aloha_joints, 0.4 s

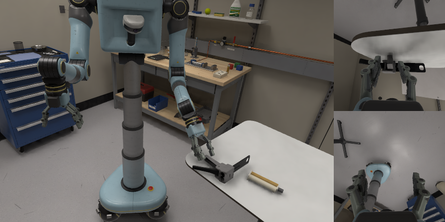R joints 29 0 86 0 -115 0, 515 -241 160, 0 0 -100, 0 -100 0, 104. L joints 4 2 82 -27 -42 -143, 551 329 29, 70 32 -64, -41 91 1, 45. Torso joints 703. Camera 1250 48 619, -88 12 -47, 11 99 6
[0.076, 0.033, 1.430, -0.465, -0.735, -2.492, 0.44, 0.514, 0.000, 1.498, 0.000, -2.011, 0.000, 1.00, 0.703]

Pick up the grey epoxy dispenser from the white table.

[0.082, 0.037, 1.416, -0.458, -0.728, -2.489, 0.44, 0.514, 0.000, 1.497, 0.000, -2.011, 0.000, 1.00, 0.703]
